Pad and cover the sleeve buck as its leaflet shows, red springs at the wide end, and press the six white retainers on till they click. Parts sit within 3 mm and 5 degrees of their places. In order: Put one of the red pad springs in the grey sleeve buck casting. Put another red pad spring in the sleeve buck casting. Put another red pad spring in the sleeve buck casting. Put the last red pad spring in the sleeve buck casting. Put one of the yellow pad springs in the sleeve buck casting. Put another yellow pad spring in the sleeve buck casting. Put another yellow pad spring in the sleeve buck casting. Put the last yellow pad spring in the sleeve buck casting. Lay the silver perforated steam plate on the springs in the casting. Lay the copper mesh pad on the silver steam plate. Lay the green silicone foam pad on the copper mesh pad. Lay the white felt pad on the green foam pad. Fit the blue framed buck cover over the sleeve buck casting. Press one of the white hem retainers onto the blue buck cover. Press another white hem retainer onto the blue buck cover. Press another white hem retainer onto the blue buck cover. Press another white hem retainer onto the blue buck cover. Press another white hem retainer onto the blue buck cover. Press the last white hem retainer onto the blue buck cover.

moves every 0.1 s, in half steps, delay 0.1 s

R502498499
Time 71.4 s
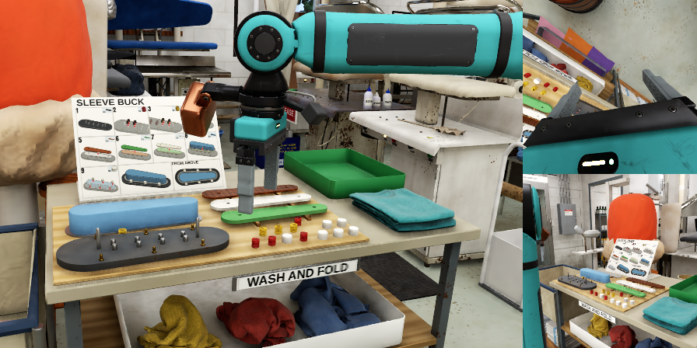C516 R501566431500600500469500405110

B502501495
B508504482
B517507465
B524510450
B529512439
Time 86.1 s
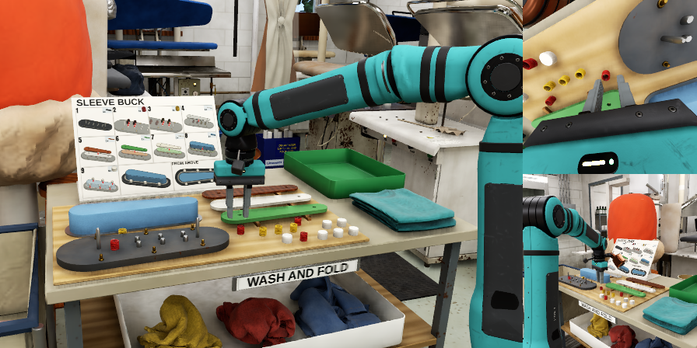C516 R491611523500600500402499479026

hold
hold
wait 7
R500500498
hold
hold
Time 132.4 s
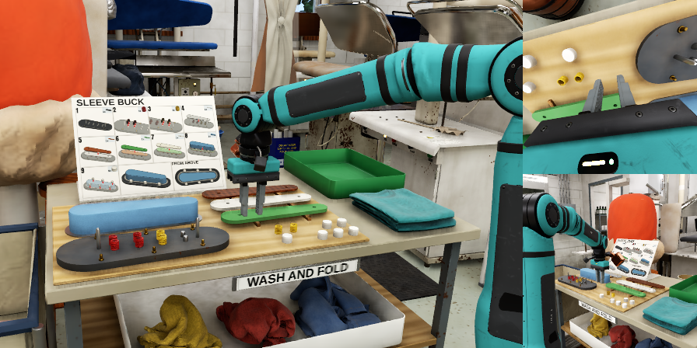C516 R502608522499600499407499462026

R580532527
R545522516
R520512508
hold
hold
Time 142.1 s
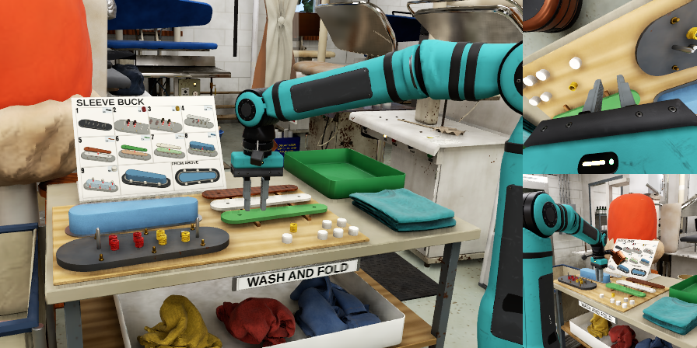C516 R503604520500600499403499477026

R611544550502492499500
R589540540502494499500
R559532526
R533520516501496498500
R515510506
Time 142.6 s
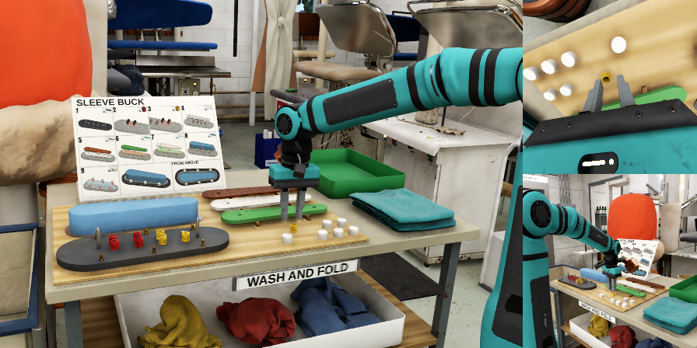C516 R523613530500600500404500473026

R506502502
hold
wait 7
R501498496
hold
hold
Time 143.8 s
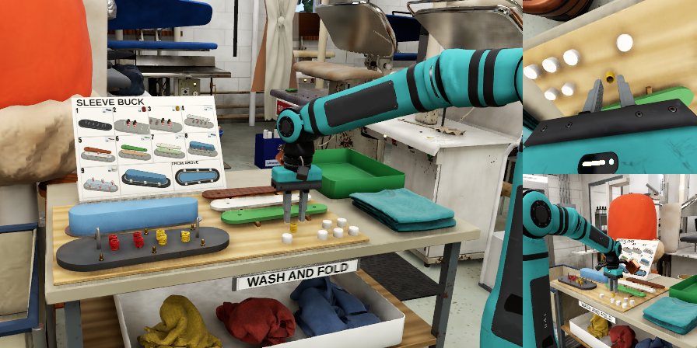C516 R524614530500600500404500472026

R501498498
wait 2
R500508500
R500518500
R500528500
R502528499
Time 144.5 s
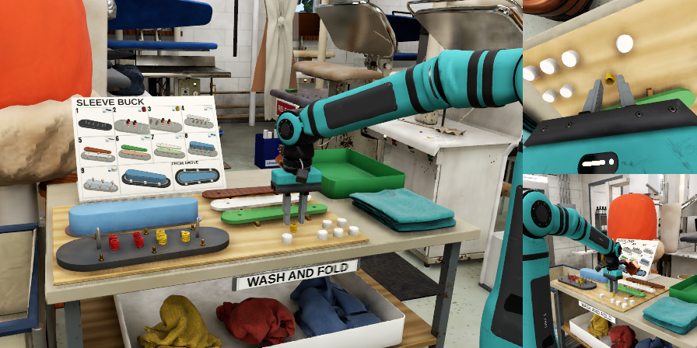C516 R524616530500600500404500472026

R502518499
R502506499501500502485
R501500498
R501498498
R501498498500500500500
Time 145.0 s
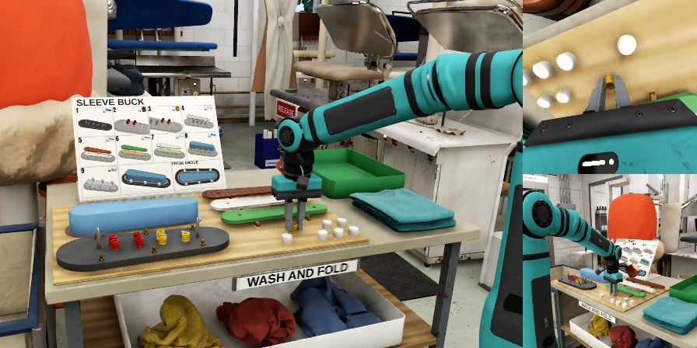C516 R524619530500600500404500472017

hold
R501498498500500500492
R501496498
R501490498
R497476497
R483450493500498500500
R463424485500494500500
R431410473500488500500
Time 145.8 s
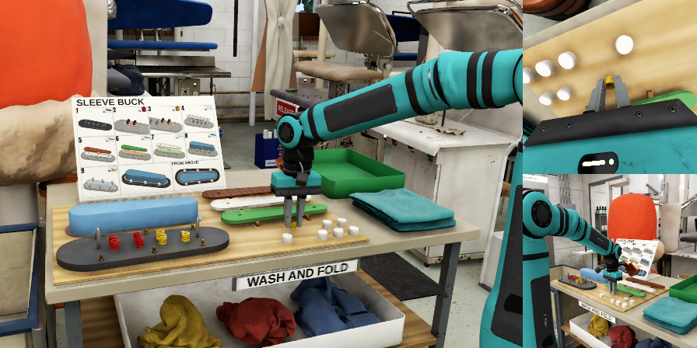C516 R523614529500600500404500471017

R399408462500484500500
R374430454500480500500
R359454448498478499500
R352478445497476501500
R350492444497476501500
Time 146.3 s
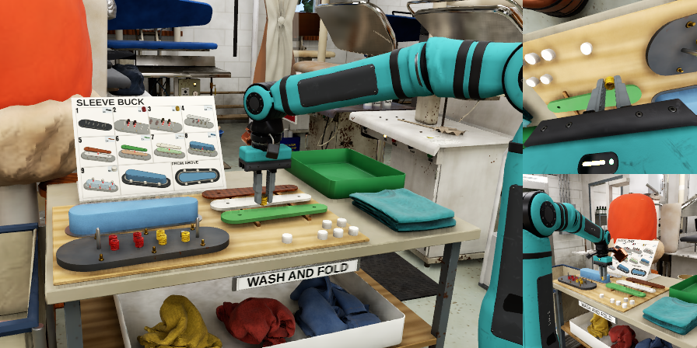C516 R502599522500600501408501460017

R352498444499478502500
R357500445499478502500
R374510451499480502500
R396522459499484502500
R429544472499490502500
